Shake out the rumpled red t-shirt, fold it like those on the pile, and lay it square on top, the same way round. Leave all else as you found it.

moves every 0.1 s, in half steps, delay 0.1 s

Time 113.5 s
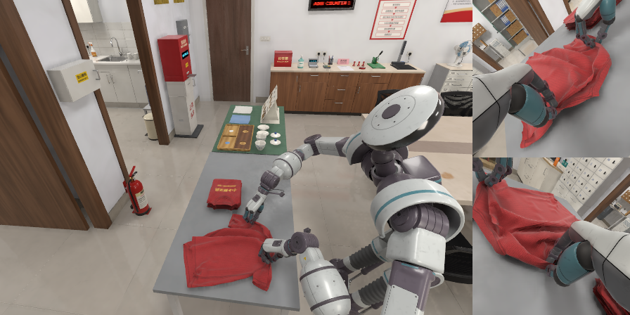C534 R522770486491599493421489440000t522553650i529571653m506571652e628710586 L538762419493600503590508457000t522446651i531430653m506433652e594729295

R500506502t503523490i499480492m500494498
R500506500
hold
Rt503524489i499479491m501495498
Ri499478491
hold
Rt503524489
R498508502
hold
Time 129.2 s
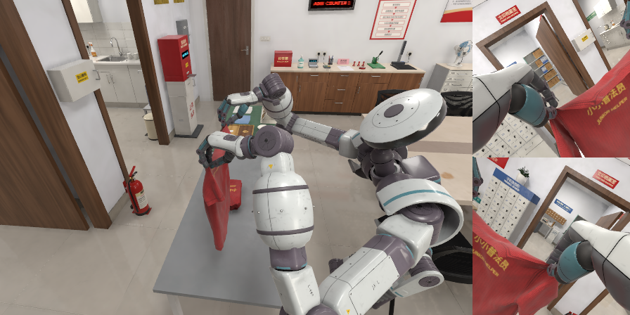C534 R493624486451587491415450485000t519555651i526569654m505566653e577663572 L483623411455587521578550462000t522446651i531430653m506433652e542668311

R518526497e516518510 L518526497
R469434507e468460479 L470432505
R438378514e440422459 L439378512
R449400511 L449400511
R484472503 L485472505
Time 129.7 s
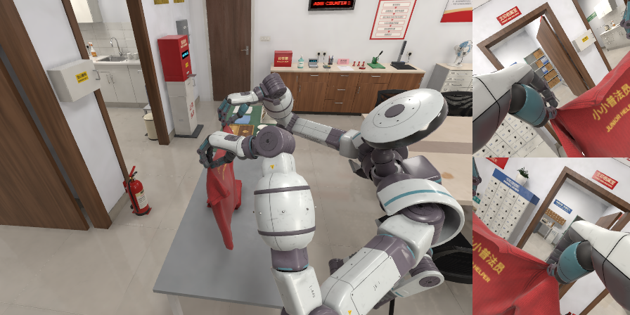C534 R490616487451586491415450485000t519555651i526569654m505566653e577663572 L480615411455587522578550462000t522446651i531430653m506433652e543668311

R534566494 L533566492
R565624489 L565622487
R553606491 L553604489
R516530497 L516530497
R466434506e464462476 L466436506e472454529
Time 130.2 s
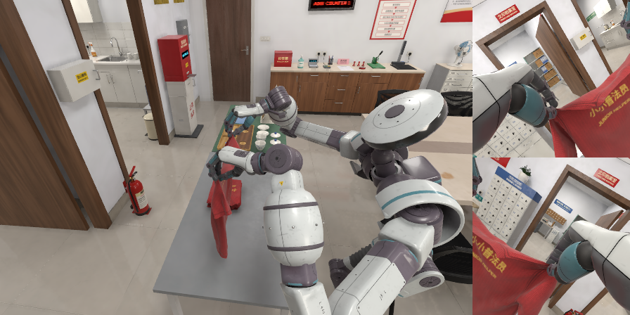C534 R498632485450586491415449485000t519555651i526569654m505566653e584671577 L488631410454586522577551462000t522446651i531430653m506433652e548677305

R435378509e435428452 L435380511e447416559
R448396507 L449396509
R486470500 L488472502
R536568494 L537570492
R567622489 L567626487
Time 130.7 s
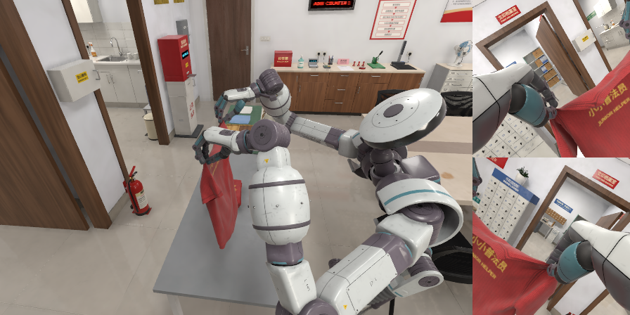C534 R489616486451587491415450485000t519555651i526569654m505566653e575660570 L479616411456587522578549462000t522446651i531430653m506433652e541665313

R554602493 L553606489
R520540497 L520542497
R490502502 L490502502
R480498503 L479496506
R484496503 L484494503
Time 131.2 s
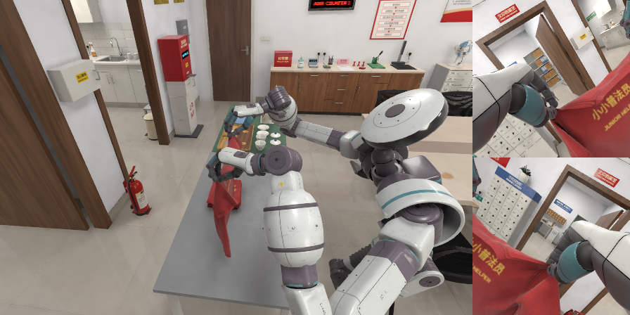C534 R497632485450586491415449485000t519555651i526569654m505566653e584670577 L487632410455586522578550462000t522446651i531430653m506433652e549677305

L496496501
hold
hold
hold
R498500500
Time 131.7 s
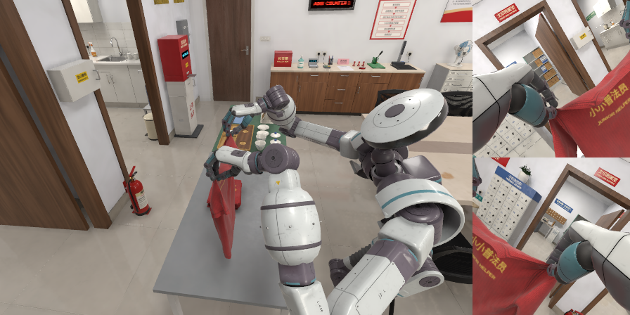C534 R496631485450586491415450485000t519555651i526569654m505566653e583670576 L486631410455587522578550462000t522446651i531430653m506433652e548676306

L498502500
R498500500
L500500500
hold
hold
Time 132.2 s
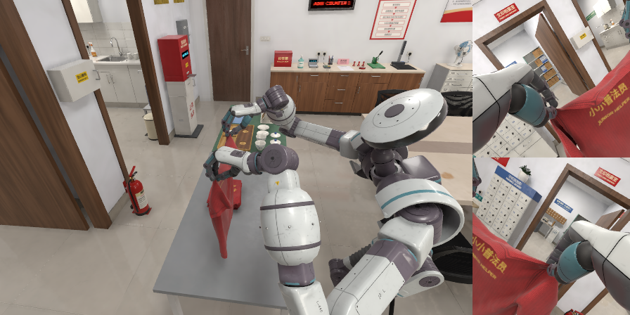C534 R495631486450586491415450485000t519555651i526569654m505566653e583670576 L485631410455587522578550462000t522446651i531430653m506433652e548676306

hold
hold
hold
hold
hold
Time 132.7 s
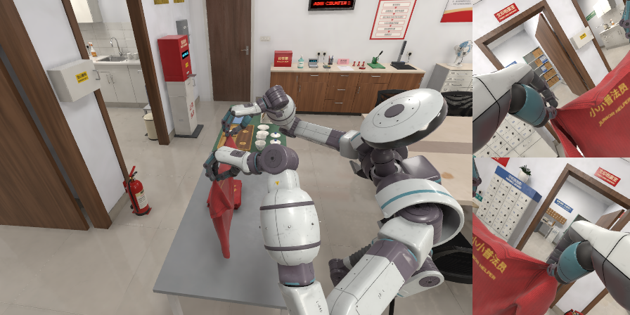C534 R495631486450586491415450485000t519555651i526569654m505566653e583670576 L485631410455587522578550462000t522446651i531430653m506433652e548676306

hold
hold
hold
hold
hold
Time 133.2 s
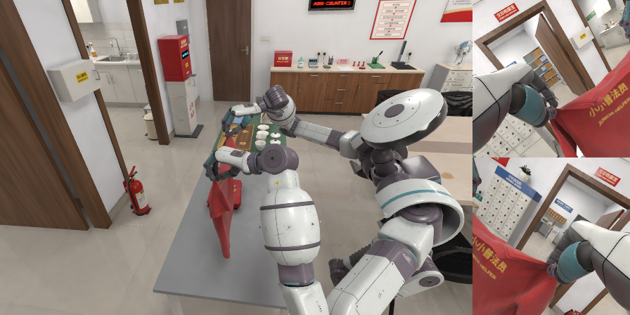C534 R495631486450586491415450485000t519555651i526569654m505566653e583670576 L485631410455587522578550462000t522446651i531430653m506433652e548676306

hold
hold
hold
hold
hold
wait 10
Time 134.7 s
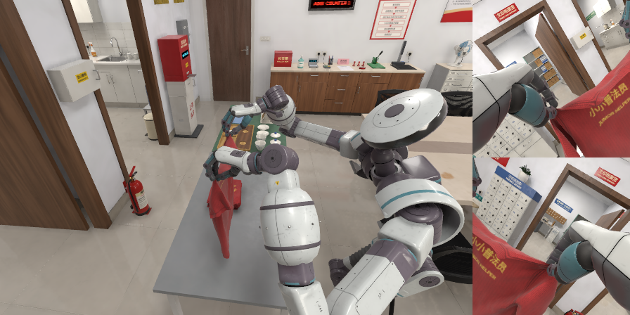C534 R495631486450586491415450485000t519555651i526569654m505566653e583670576 L485631410455587522578550462000t522446651i531430653m506433652e548676306

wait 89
R498498500 L496500501
R484500501500498500500 L482500501500502500500
R464500504e486510488 L462498504500504500500
R440502506500498500500 L438500506500504500500
R422502507500498502500 L420500509502506502500e485502521
